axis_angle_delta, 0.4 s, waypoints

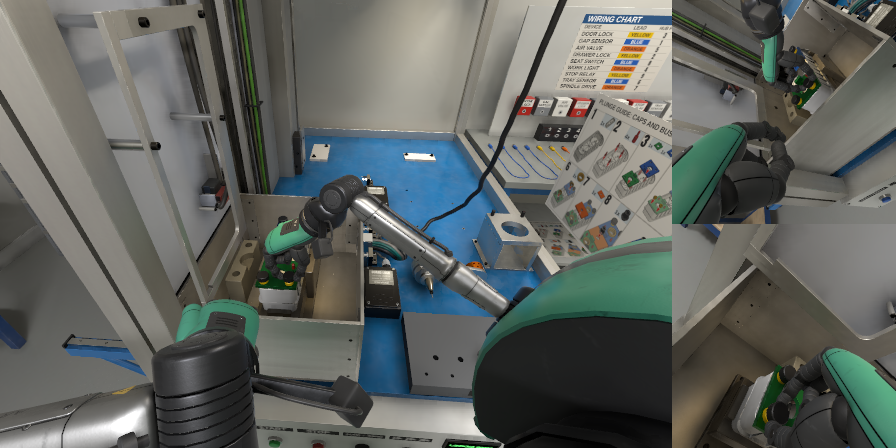R 490 -234 982, 5 -5 -100, 67 75 -1, 8, tips 16 30 124, 15 62 125, 6 44 67, -10 40 60, -21 39 54. L 319 -63 1073, 26 25 -93, -83 55 -9, 0, tips 33 -78 95, 29 -110 121, 5 -40 64, -10 -37 59, -22 -38 54. Base. Head -36 36. Camera 83 -52 1437, 65 -47 -60, -58 -81 1

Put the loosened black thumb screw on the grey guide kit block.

right position: 0.0 0.0 0.1; rotation: 0.02 0.00 1.00 24.5; gripper: 0.0; thumb: 0.0 1.5 -0.5; index: 0.2 -1.5 -0.5; middle: 0.0 0.0 -0.3; ring: 0.0 0.0 -0.1; little: 0.0 0.1 -0.2
left position: 0.0 0.0 0.0; rotation: -0.13 0.77 -0.62 0.4; thumb: 0.0 0.0 0.0; index: 0.1 0.1 0.0; middle: 0.0 0.0 0.0; ring: 0.0 0.0 0.1; little: 0.0 0.0 0.0
base: 0.0 0.0 0.0
